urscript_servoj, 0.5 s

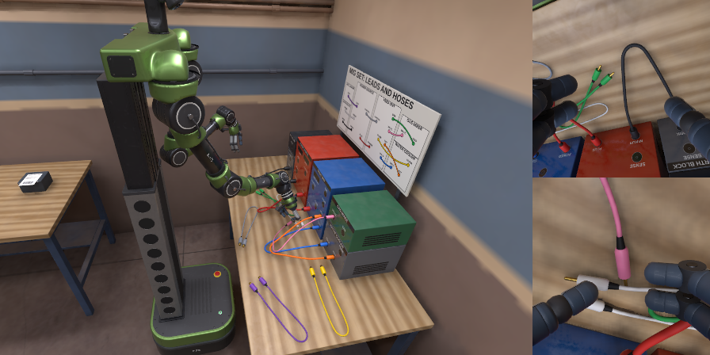R joints -32 20 55 -42 -75 -74, 548 -13 50, 10 5 -99, -50 87 0, 33, tips 0 -26 130, 12 25 131, -12 25 131. L joints 36 -22 138 -10 -76 -148, 332 394 275, 19 -9 -98, 42 91 0, 70, tips 0 44 144, 12 -43 145, -12 -43 145. Torso joints 778. Base. Camera 164 -1067 1061, 19 80 -56, 98 -20 4
servoj([-0.5603, 0.3423, 0.9619, -0.7371, -1.3036, -1.2906]) # right
rq_move(187) # right
set_thumb([0.000, -0.026, 0.130]) # right
set_index([0.012, 0.025, 0.131]) # right
set_middle([-0.012, 0.025, 0.131]) # right
servoj([0.6241, -0.3847, 2.4092, -0.1806, -1.3206, -2.5746]) # left
rq_move(113) # left
set_thumb([0.000, 0.044, 0.144]) # left
set_index([0.012, -0.043, 0.145]) # left
set_middle([-0.012, -0.043, 0.145]) # left
set_torso([0.778])
set_base([0.000, 0.000, 0.0000])

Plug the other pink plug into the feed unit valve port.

servoj([-0.5590, 0.3605, 0.8904, -0.7485, -1.2608, -1.2524]) # right
set_middle([-0.012, 0.024, 0.131]) # right
rq_move(112) # left
set_base([0.000, 0.000, -0.0001])
